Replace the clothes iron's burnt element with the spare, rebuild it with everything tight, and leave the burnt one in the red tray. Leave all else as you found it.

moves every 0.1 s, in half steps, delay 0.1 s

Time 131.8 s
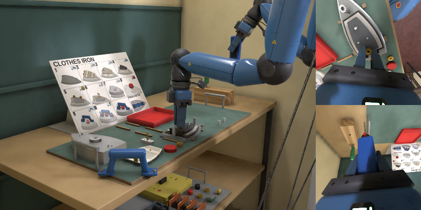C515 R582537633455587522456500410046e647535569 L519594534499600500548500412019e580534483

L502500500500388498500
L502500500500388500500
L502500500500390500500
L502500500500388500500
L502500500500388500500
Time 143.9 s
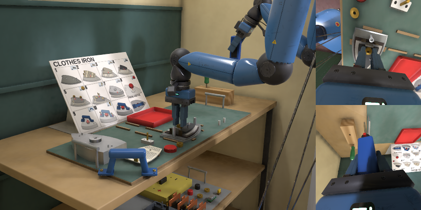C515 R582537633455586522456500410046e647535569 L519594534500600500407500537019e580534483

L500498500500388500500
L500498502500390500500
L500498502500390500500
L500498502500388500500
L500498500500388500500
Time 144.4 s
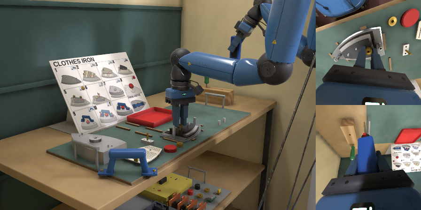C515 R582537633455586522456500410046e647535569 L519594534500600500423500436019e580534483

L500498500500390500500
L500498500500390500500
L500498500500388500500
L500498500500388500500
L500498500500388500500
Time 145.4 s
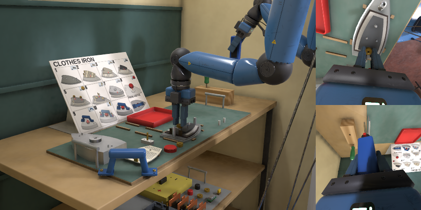C515 R582537633455586522456500410046e647535569 L519594535500600500595500468019e580534483

L500500498500388500500
L500500500500388500500
L500498498500396500500
L502498498500436500500
hold
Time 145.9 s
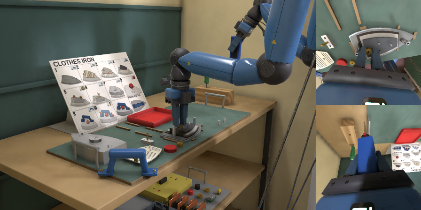C515 R582537633455587522456500410046e647535569 L519594534500600500579500562019e580534483

hold
L500500500500500500500
hold
L500498500
L500490498
L500484498
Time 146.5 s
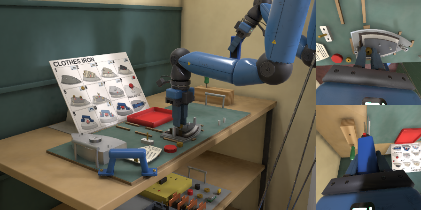C515 R582537633455586522456500410046e647535569 L519593534500600500576500565019e580534483

L502488498
hold
L500500500
hold
L500496500
L498484498
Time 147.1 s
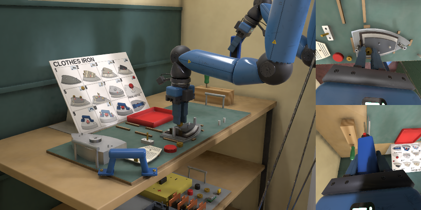C515 R582537633455587522456500410046e647535569 L519592534500600500576500565019e580534483

L494476497500504500500
L490478497500530500500
L489486495500558500500
L487492492500582500500
L487496492500600500500
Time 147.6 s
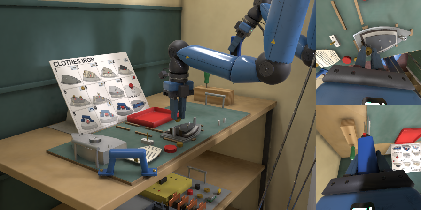C515 R582537633455586522456500410046e647535569 L517587533500600500592500538019e579534483

L487498492500606500500
L487498492500608500500
L485498490500608500500
L483498490500608500500
L483498490500608500500
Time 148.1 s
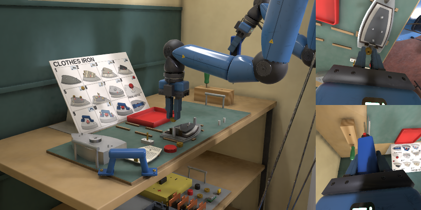C515 R582537633455586522456500410046e647535569 L512587531500600500575500433019e577534484

L483498490500608500500
L483500492500608500500
L483500492500608500500
L483498492500608500500
L483498492500608500500
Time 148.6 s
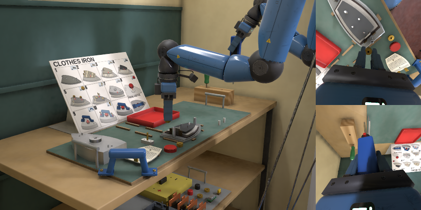C515 R582537633455586522456500410046e647535569 L507587529500600500481500402019e574533485

L483500492500608500500
L483500490500608502500
L483498490500608502500
L483498490500608500500
L483502492500608500500
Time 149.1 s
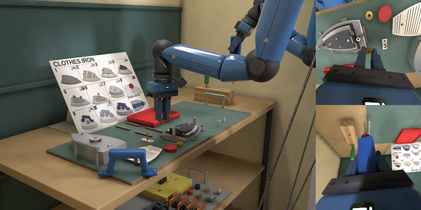C515 R582537633455586522456500410046e647535569 L502587526500600500406500466019e571533486

L485504494500608500500
L489508493500608500500
L491510493500602500500
L491520493500570502500
L491530495500536502500
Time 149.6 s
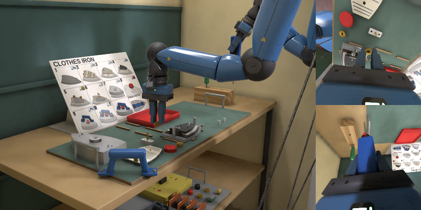C515 R582537633455587522456500410046e647535569 L499590525500600500416500554019e569532486

L494544495500514500500
L496552498
L498542500
L500526500
hold
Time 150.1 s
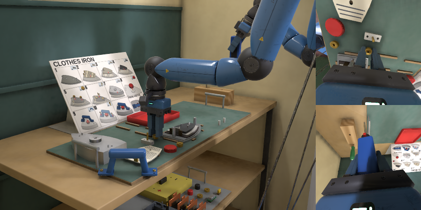C515 R582537633455587522456500410046e647535569 L498601524500600500419500559019e568532487

L502502498
hold
hold
L500500500500502500514
L500500500500502500510
L500498500500500500500
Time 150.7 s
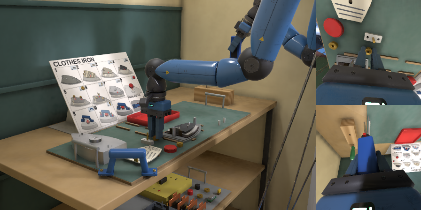C515 R582537633455586522456500410046e647535569 L498602524500600500419500559019e568532487

hold
hold
hold
hold
L500488500
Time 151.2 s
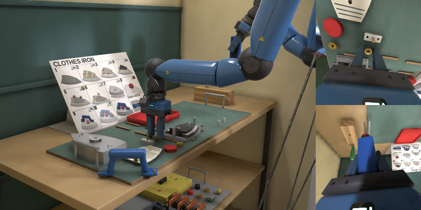C515 R582537633455586522456500410046e647535569 L498602524500600500419500559029e568532487

L500472500
L502456500
L504450500500500500540
L515458510500500500540
L530474521500500500540
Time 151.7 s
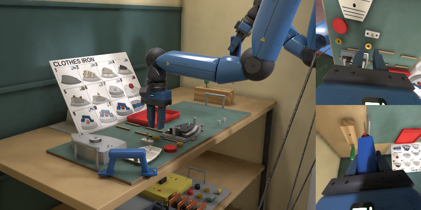C515 R582537633455586522456500410046e647535569 L499591525500600500419500559029e570532486

L551488534500500500540
L567496546500498498530
L577498553
L579500553
L569502548
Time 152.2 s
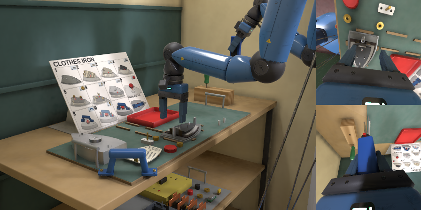C515 R583537633455587522456500410046e647535569 L517589538500600500419500558069e578534485

L556506538
L536514524
L517518510
L506512503
hold
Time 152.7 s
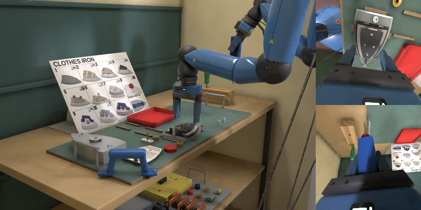C515 R582537633455586522456500410046e647535569 L526593544500600500419500558072e580534485

hold
hold
L500514502
L500528502
L500530500
L500526500
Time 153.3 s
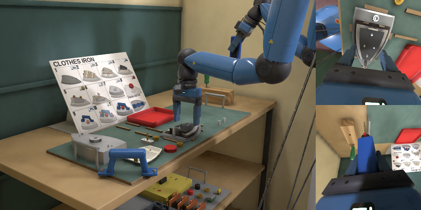C515 R583537633455586522456500410046e647535569 L526597544500600500419500558072e580534485

L500514500
hold
hold
L500500498500500502460
L500500498500500500460
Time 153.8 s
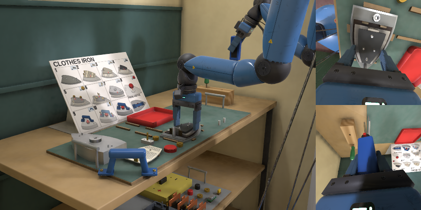C515 R582537633455586522456500410046e647535569 L526599544500600500419500558072e580534485

L500498500500500500460
L500498500500500500460
L500500500500500500490
L500500500500500500490
L500494500500500500490
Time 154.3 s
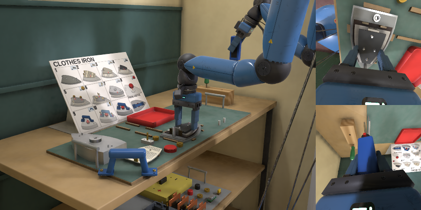C515 R583537633455586522456500410046e647535569 L526599544500600500419500558058e580534485

L500486500
L500478500
L500476498
L500480498
hold
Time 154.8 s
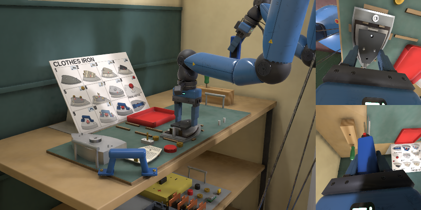C515 R582537633455587522456500410046e647535569 L525595544500600500419500558058e580534485

hold
hold
hold
L498482500
L492468495
L475470485
